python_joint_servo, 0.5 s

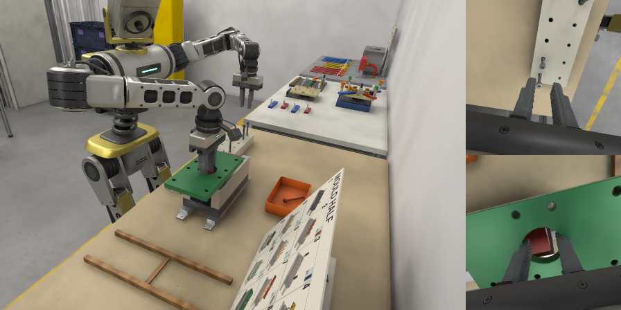R joints 105 41 -105 96 -80 84 50, 468 -187 1013, 0 -1 -100, 6 -100 1, 35. L joints 125 69 -117 123 -77 89 143, 351 283 1045, 0 0 -100, -100 -3 0, 22. Torso joints 439. Base. Camera 832 -778 1436, -39 79 -47, 88 47 6
right.servo_j([1.833, 0.716, -1.834, 1.684, -1.389, 1.469, 0.875])
right.gripper.move(0.035)
left.servo_j([2.180, 1.211, -2.035, 2.154, -1.342, 1.556, 2.492])
left.gripper.move(0.022)
torso.move(0.439)
base.move(0.000, 0.000, 0.000)

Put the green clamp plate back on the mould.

right.servo_j([1.813, 0.493, -1.794, 1.684, -1.372, 1.449, 1.094])
right.gripper.move(0.044)
left.servo_j([2.181, 1.212, -2.034, 2.157, -1.343, 1.556, 2.494])
